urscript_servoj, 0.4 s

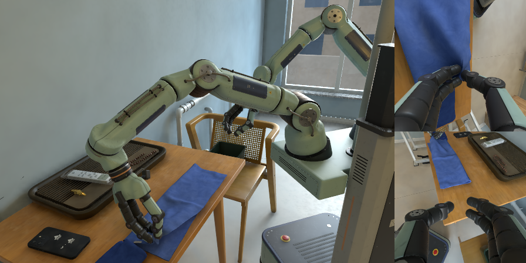R joints -47 52 15 105 38 23 -12, 254 399 882, -27 65 -71, 92 39 1, 26, tips 0 -25 176, 15 23 178, -15 24 178. L joints 83 42 -38 59 -19 92 -90, -149 823 809, -31 -31 -90, -61 -66 43, 0, tips 0 13 178, 15 -7 179, -15 -7 179. Torso joints 399. Camera -782 873 1384, 87 -26 -41, -30 -95 -4
servoj([-0.8200, 0.9103, 0.2669, 1.8306, 0.6684, 0.4029, -0.2047]) # right
rq_move(211) # right
set_thumb([0.000, -0.025, 0.176]) # right
set_index([0.015, 0.023, 0.178]) # right
set_middle([-0.015, 0.024, 0.178]) # right
servoj([1.4504, 0.7385, -0.6588, 1.0319, -0.3324, 1.6072, -1.5682]) # left
rq_move(255) # left
set_thumb([0.000, 0.013, 0.178]) # left
set_index([0.015, -0.007, 0.179]) # left
set_middle([-0.015, -0.007, 0.179]) # left
set_torso([0.399])

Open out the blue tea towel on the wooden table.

servoj([1.4508, 0.7388, -0.6587, 1.0317, -0.3321, 1.6073, -1.5695]) # left
rq_move(220) # left
set_thumb([0.000, 0.024, 0.176]) # left
set_index([0.015, -0.023, 0.178]) # left
set_middle([-0.015, -0.023, 0.178]) # left
